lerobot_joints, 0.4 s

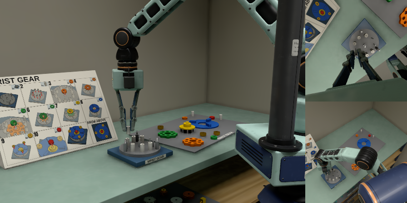R joints -55 35 4 94 -3 51 57, 305 450 112, 0 0 -100, 7 -100 0, 13. Torso joints 381. Base. Camera -691 492 386, 97 -12 -19, -12 -99 0
{"j1.pos": -55.2, "j2.pos": 34.6, "j3.pos": 4.4, "j4.pos": 94.0, "j5.pos": -2.8, "j6.pos": 51.4, "j7.pos": 56.7, "grip.pos": 9, "t1.pos": 381.2, "forward.pos": 0.0, "left.pos": 0.0, "turn_left.pos": 0.0}

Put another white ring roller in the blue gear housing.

{"j1.pos": -56.3, "j2.pos": 36.3, "j3.pos": 3.9, "j4.pos": 94.2, "j5.pos": -2.8, "j6.pos": 49.5, "j7.pos": 59.0, "grip.pos": 7, "t1.pos": 381.3, "forward.pos": -0.2, "left.pos": 0.0, "turn_left.pos": 0.0}
